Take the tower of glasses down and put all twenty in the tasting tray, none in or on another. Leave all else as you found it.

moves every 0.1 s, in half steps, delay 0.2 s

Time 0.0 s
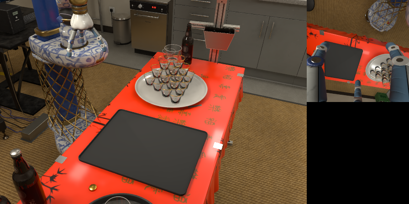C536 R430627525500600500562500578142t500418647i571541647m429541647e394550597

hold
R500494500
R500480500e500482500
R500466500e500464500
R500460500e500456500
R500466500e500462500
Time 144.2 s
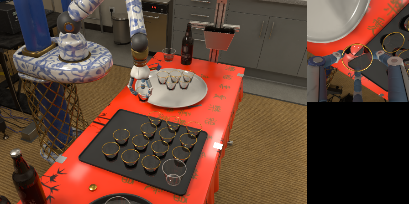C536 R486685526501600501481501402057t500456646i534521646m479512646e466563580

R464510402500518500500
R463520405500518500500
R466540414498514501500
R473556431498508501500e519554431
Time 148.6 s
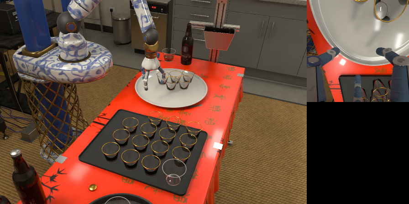C536 R499692563500600500564500423099t500442647i550529646m450529647e463563593

R526498574500462500500e490508539
R527498575502462499500e492508534
R529498581502466499500
R532500586500470500500
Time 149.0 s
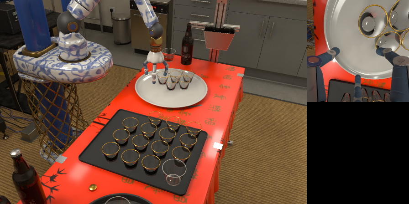C536 R505692580500600499583500445099t500442647i550529646m450529647e461564602

R528504577500480500500
R524506562502492499500
R513512536502498499500
R506516515
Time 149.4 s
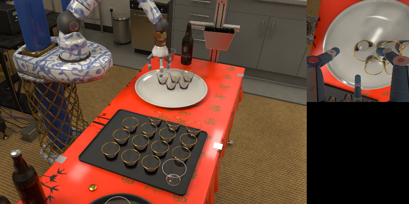C536 R511692597500600500592500461099t500442647i550529646m450529647e459568610

hold
hold
hold
hold
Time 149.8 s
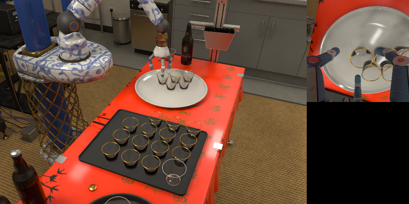C536 R513695600500600500592500462099t500442647i550529646m450529647e460571612

hold
R497516499t500505500i495496500m504498500
R497532499t500511500i490493500m509495500
R499534498t500511500i489493500m510494500
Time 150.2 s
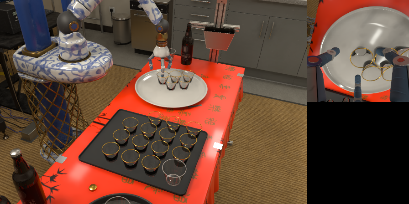C536 R513695600500600500592500462099t500442647i550529646m450529647e460570612

R500530500i489494500m510494500
R500520500t500507500i490494500m510494500
R499510498t500511500i500501500m500501500
Rt500512500i502502500m498502500
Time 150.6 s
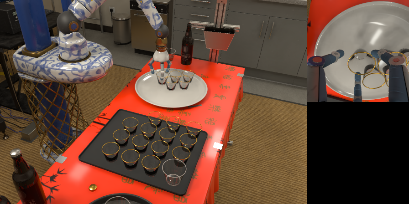C536 R512702600500600500592500462074t500454647i538521646m460522647e463574612

R498500501t500512500
Rt500512500
R500500500t500512500
Rt500507500i499499500m501499500
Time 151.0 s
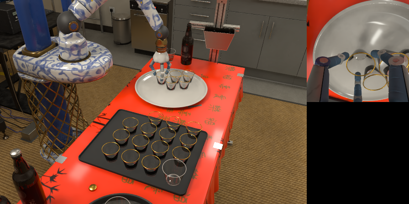C536 R512703600500600500592500462065t500469647i539522646m460523647e464575612

Rt500501499i493496500m507496499
Rt500502497i488493498m512493498
Rt500505496i486492497m514493497
Ri488495498m512495498
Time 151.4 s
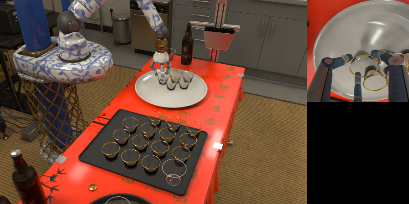C536 R512703600500600500592500462059t500476646i538521647m460522647e464575612

Rt500506498
R500496500t500505499
R500484500
R499468498
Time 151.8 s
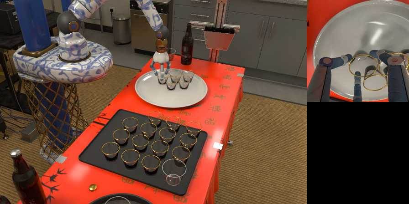C536 R512703600500600500592500462057t500476645i537520646m462521646e464575612

R496440491e470464502
R492416482500498500500
R484414461500494500500
R477422436498490501500
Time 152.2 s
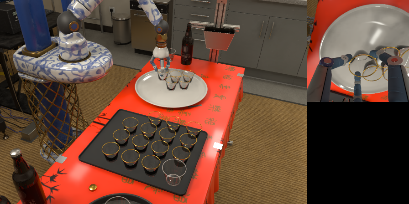C536 R512693599500600500592500462057t500476646i536520646m462521646e460570611

R471448415499486503500
R466472404499484503500
R464494398501482502500
R461506397500482500500e509488444
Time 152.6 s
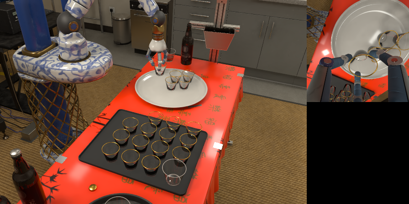C536 R507679587501600500595500468057t500476646i536520646m462521646e453558603

R463514396498482501500
R464516398498484501500
R464516398498484501500
R462516399498482501500
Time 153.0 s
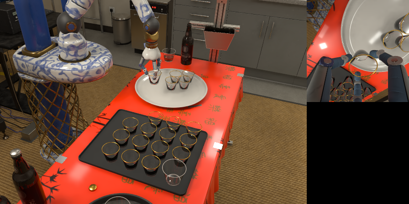C536 R500680564501600501598500482057t500476646i536520646m462521646e455554590

R462516399498482501500
R464518398500484500500
R463522401500484500500
R464530402498484501500e514522429
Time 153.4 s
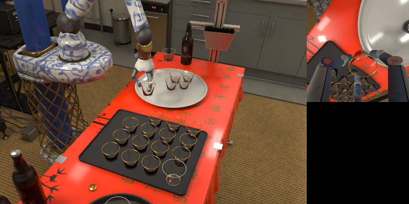C536 R491684539500600500600500496057t500476646i536520646m462521646e457554574

R468542407498488501500e519534427
R472554418500492500500e518540423
R480560441
R487558469
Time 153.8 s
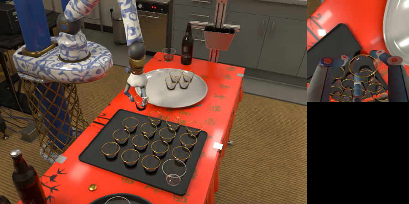C536 R484692518500600501600500507057t500476646i536520646m462521646e460559557

R495544489497500499500t500504498i489495497m511494498
R499528498
R500512500
hold
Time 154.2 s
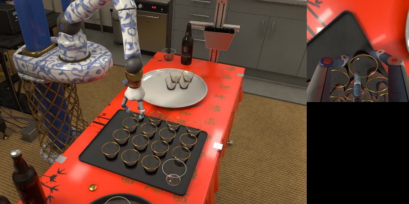C536 R481703512500600500600500508057t500476645i536519646m461521646e464568545

hold
Rt500503499i495498499m506498499
R501502502t500501500i500500501m500500501
Rt500499500i501500500m499500500
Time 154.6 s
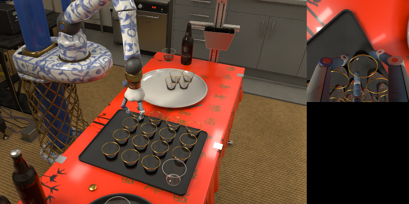C536 R481704512500600500600500508056t500475645i536519645m461520646e464568544

Rt500498500i501501500m499501500
R500498500t500497500i501501500m499501500
R500498500t500497500i502502500m498502500
Rt500487501i507505500m494505500
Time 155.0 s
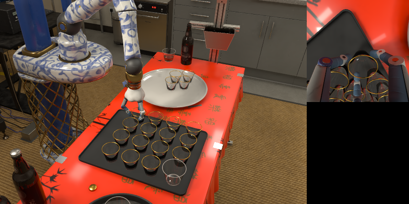C536 R481704512500600500600500508060t500474645i538520646m459521646e464569544

R500498500t500478501i511508501m489508500
R500486500t500475501i515510501m486509500
R500472500t500482500m490507500
R501460502i505503500m496503500
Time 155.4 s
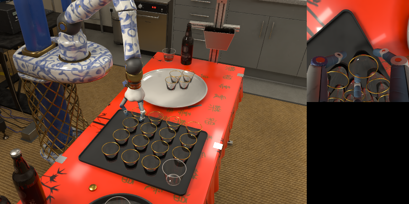C536 R481704512500600500600500508086t500456647i546526647m451527647e464568545

R503454507i500500499m500501500
R516466528500504500500i497499500m502499500
R528482547501510502500i497499500m504498500
R536492554501520502500i498499500m504498500
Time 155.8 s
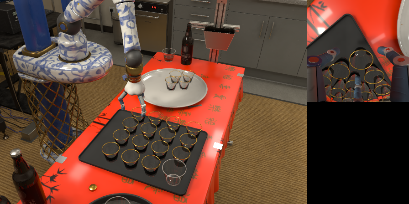C536 R482695513501600500600499507105t500443647i553530647m445531647e461563549

R536496554500530500500
R532498552500534500500m502499500e517506556
R529498549500534500500e515506552
R528498547500534500500e511506547
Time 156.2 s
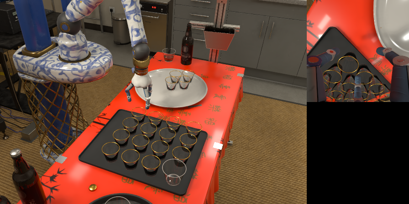C536 R489693525500600500599500490101t500442647i551529647m449530647e463562560

R527498545502534499500e508506546
R529498544502534499500e508508544
R528498547500534500500
R527498545500534500500
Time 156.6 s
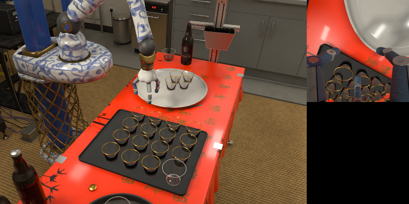C536 R496693535500600500593500464100t500442647i551529647m450529647e466563571

R527498545499534498500
R529498544499534498500
R528498547500534500500
R527498545500534500500
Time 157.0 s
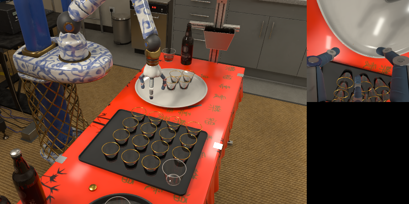C536 R502693545500600500581500441100t500442647i551529647m450529647e467565581

R529496544500536500500
R527498545502534499500
R528498547502534499500
R527498545500534500500
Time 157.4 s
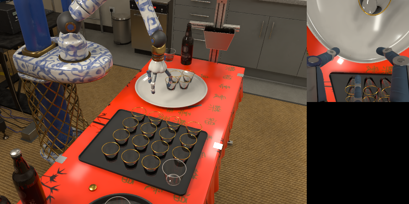C536 R507692554500600500565500424100t500442647i551529647m450529647e468568591

R527498545500534500500e498520546
R530498546499534498500
R528500547500534500500
R532500550500534500500
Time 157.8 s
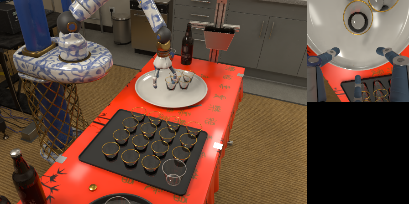C536 R514692565500600500539500408100t500442647i551529647m450529647e468572600

R536500554499532498500
R534502555499522498500
R528506547502510499500
R517512525
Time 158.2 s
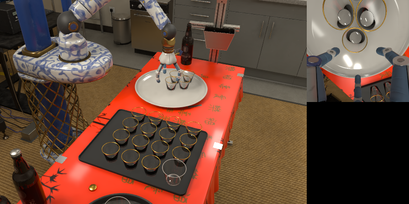C536 R521692577500600500516500401100t500442647i551529647m450529647e467577608

R506514510
R501510502
hold
hold
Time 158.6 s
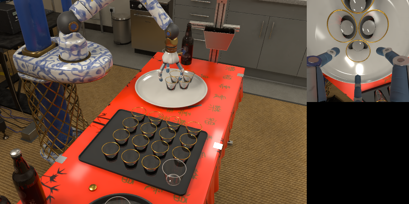C536 R524694582500600500513500401100t500442647i551529647m450529647e468581611

hold
hold
R501514502t500504500i495497500m505497500
R503530501t500510500i490494500m510495500
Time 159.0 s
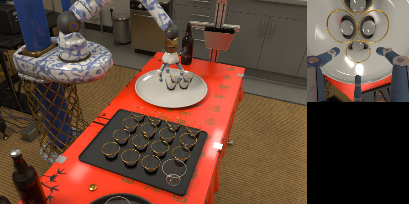C536 R524695582500600500514500401100t500442647i551529647m450529647e468581611

R503534501t500510500i489494500m510494500e511526506
R500530500t500508500i490494500m510494500e509522505
R500520500t500506500i490494500m510494500
R499510498t500510500i490494500m510494500
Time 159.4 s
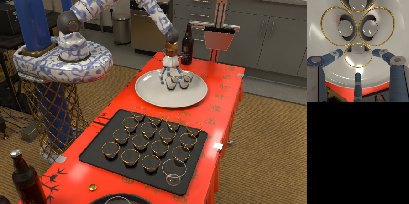C536 R525700582500600500513500401079t500452647i541524647m459524647e470584611

Rt500499500i501500500m511494500
Rt500498500m511494500
Rm511494500
Rt500501500i499499500m505497500
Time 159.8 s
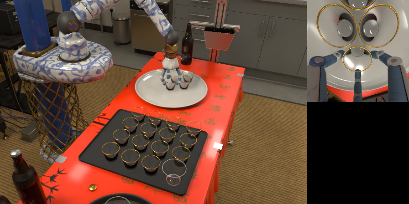C536 R525702582500600500514500401064t500456647i535522647m469518647e471586611

R500500500t500505499i494497499m502498498
Rt500509499i489494498m505497497
Rt500511498i487492497m508495495
Rm509495496
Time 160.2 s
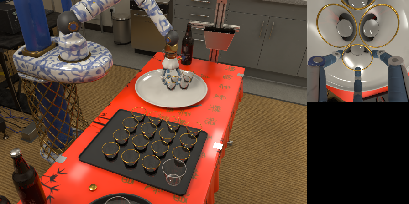C536 R525703582500600500514500401061t500455646i537521647m476514646e471586611

hold
hold
R500484500t500508499
R497464497
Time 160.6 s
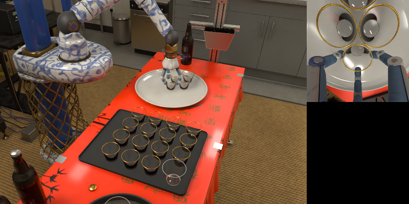C536 R525703582500600500513500401058t500456646i535521646m477513645e471586611

R487440484
R475426467500502500500
R458434442500504500500
R444452424499506503500e480452474
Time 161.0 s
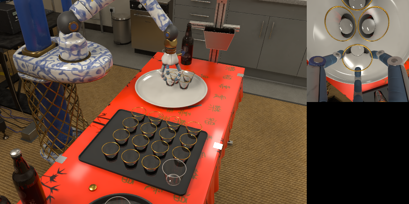C536 R523693580501600500513500401058t500456646i535521646m477513645e468581611

R438472413499508503500e489464468
R435484408501512502500e496468458
R434494409501514502500m507496498
R434500409498512501500
